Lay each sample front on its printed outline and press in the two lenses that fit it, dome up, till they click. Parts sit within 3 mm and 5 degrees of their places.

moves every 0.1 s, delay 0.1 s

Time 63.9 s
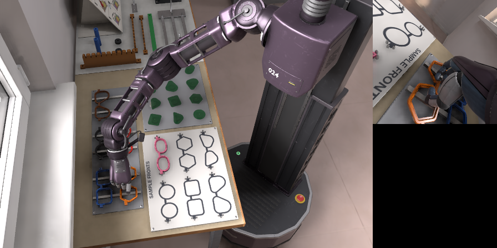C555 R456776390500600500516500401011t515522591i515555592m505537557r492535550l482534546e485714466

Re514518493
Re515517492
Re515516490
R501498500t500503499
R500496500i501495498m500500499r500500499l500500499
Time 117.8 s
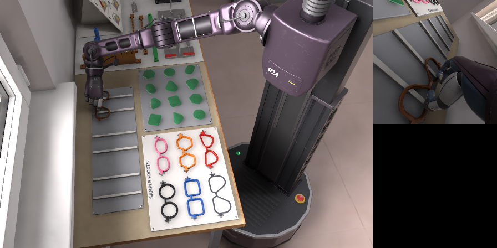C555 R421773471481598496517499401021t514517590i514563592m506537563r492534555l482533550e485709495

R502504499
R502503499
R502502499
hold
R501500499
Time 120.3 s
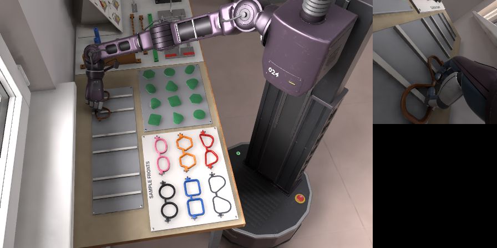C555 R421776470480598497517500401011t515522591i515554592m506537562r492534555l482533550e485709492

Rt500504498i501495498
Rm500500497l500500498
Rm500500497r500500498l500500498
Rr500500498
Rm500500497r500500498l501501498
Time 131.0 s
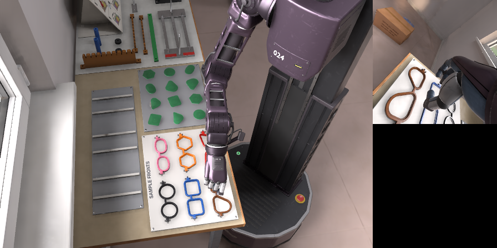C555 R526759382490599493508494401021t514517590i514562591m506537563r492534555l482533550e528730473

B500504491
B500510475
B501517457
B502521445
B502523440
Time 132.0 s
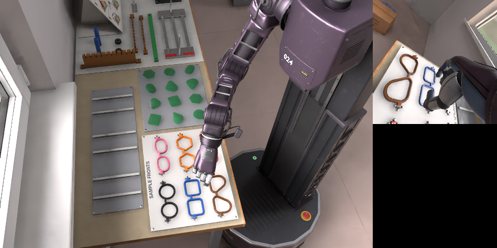C555 R518759390489599496484494401021t514517590i514562591m506537563r492534555l482533550e542729478

hold
hold
hold
hold
hold
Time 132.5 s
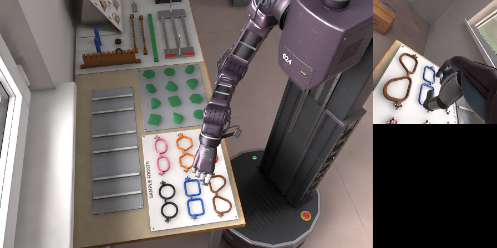C555 R518759390489599496484494401021t514517590i514562591m506537563r492534555l482533550e542729478

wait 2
R502501500500499500500
R504504502500497498500
R506506505499495497500
R508508508499493496500
R510510511498491495500
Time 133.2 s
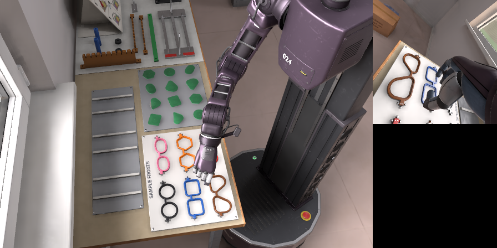C555 R520761391492600495489494401020t514517590i514562591m506537563r492534555l482533550e541729481

R512511514497489493500
R513511517496489491500
R513510520495489490500
R512508523494490490500
R510505525493492489500e491487531
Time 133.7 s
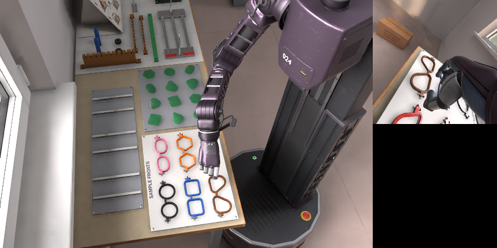C555 R526766399506599489505489401020t514517590i514562591m506537563r492534555l482533550e538726490

R507503527492495488500
R502500528491498488500e489481534
R497498531490502489500e488478535
R489496532491506490500e488475535
R482495533492510491500e489473533
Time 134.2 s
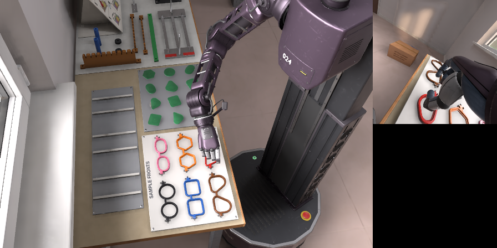C555 R528766413526593476508473404020t514517590i514562591m506537563r492534555l482533550e533718507

R475494534494513492500e489470531
R468495536496516494500e490469529
R462496539499519497500e490467527
R457497541502521499500e490466525
R454498545505522500500e490465522
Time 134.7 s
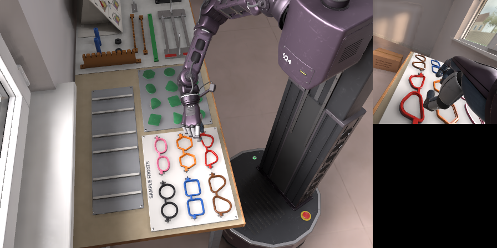C555 R514764431528587460482464408020t514517590i514562591m506537563r492534555l482533550e527702523

R454500547508523501500e491465519
R455500549510522502500e492466515
R457500551512521503500
R461499551514519503500
R466498550515518502500
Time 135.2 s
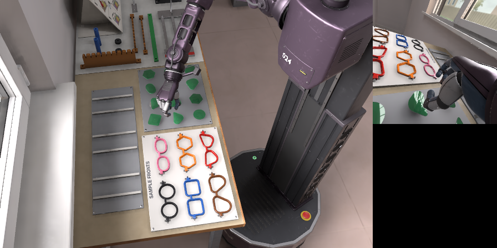C555 R488763456510594466448476418020t514517590i514562591m506537563r492534555l482533550e523685532

R470497549514517502500
R474496545514515501500
R479495540513512501500e493476502
R483494534511510501500
R490495529510508500500
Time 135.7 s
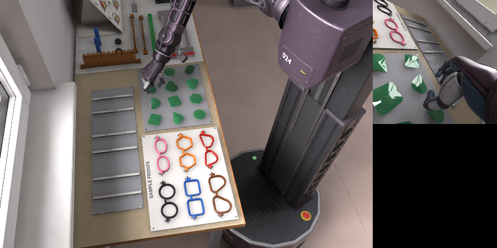C555 R472762481500599488427492432020t514517590i514562591m506537563r492534555l482533550e518670534

R492495522508506500500
R495496513505504500500
R498498506
hold
hold
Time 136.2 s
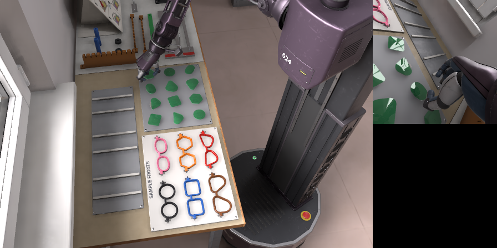C555 R468760492500600500421500439020t514517590i514562591m506537563r492534555l482533550e517664535

hold
hold
hold
R500499499
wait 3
R501505500t498493500i499506500
R501512499
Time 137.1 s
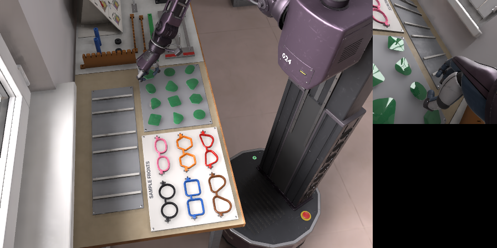C555 R468760492500600500421500439020t514517590i514562591m506537563r492534555l482533550e517664535

R501518498t499495500i499505500
R500521498
R500520499
R500515499
R500511500
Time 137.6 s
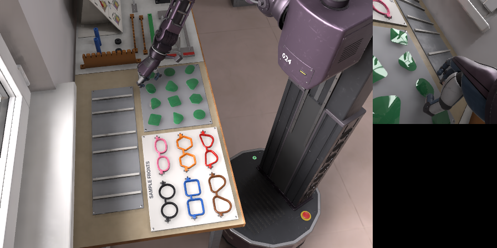C555 R467770492500600500421500438030t513510591i513569591m506537563r492534555l482533550e518674533

R501507501
hold
R501501499
R500500499
hold
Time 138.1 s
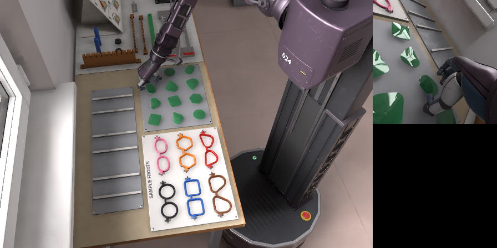C555 R468773492500600500421500438030t513510591i513569591m506537563r492534555l482533550e518676533

hold
R501502499
R501505499501500500500
R501507499
R500506498
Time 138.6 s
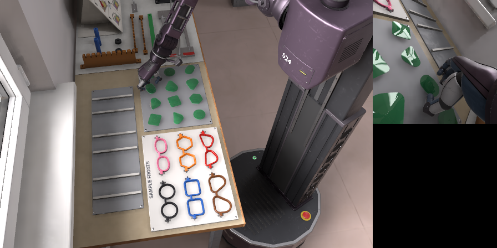C555 R468774492500600501421500438030t513510591i513569591m506537563r492534555l482533550e518678532

R501505499
R501503499
R501501500
hold
hold
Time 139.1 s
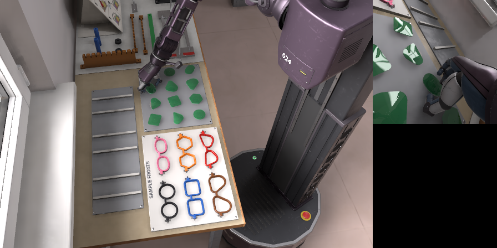C555 R468776492500600501421500438030t513510591i513569591m506537563r492534555l482533550e518679532

R501500499
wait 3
R501501500
hold
hold
R500499499
hold
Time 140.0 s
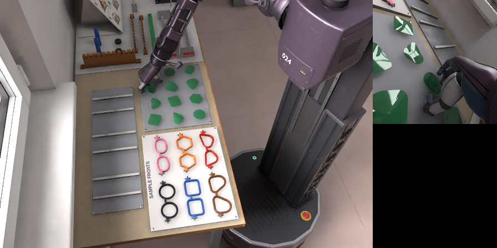C555 R468776492500600501421500438030t513510591i513569591m506537563r492534555l482533550e519679532

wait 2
Rt501505500i501495500
hold
Ri501495500
Rt500503500i500495500
Rt500502500i500495500
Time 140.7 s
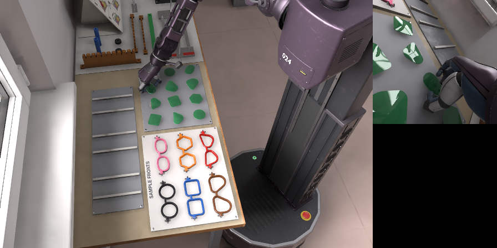C555 R468776492500600501421500438023t513515591i514564591m506537563r492534555l482533550e518679532

Rt500502500i500495500
Rt500499500i500499500
Rt500500499i500498499m500500499r500500499l501500499
R501500499m500500497r500500498l501500498
Rt500503499i500497499
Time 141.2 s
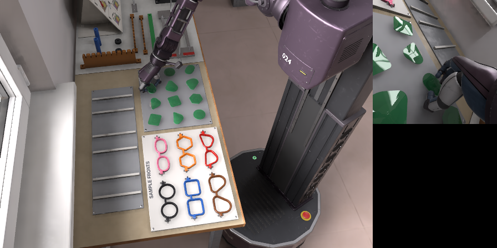C555 R468776492500600501421500438020t513515591i514559591m506537562r492534555l482533550e518679532

Rm500500497r500500498l500500498
Ri500498500m500500498r500500498
Rm500500498l500501499
Ri500497500r500501499l500501499
R500499499
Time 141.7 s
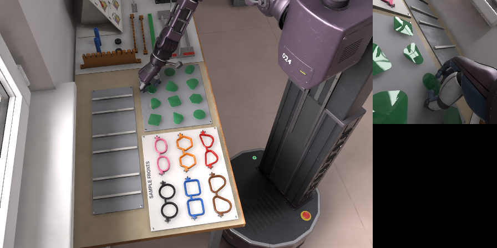C555 R468776492500600501421500438018t513517590i514559591m506537558r492534552l482534547e518679532

R500498499
R500497499
R500497499t501502500i501497499
R499497499
hold
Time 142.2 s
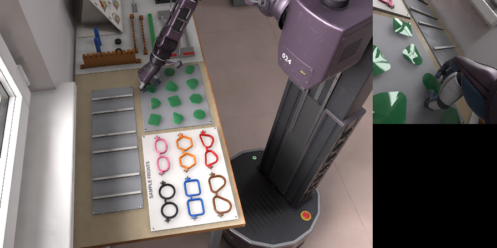C555 R467775492500600501421500439017t514518590i514558592m506537558r492534551l482534546e518679532

hold
hold
R501498499
R502496499t500502499i500496499
R502494499
R501494499
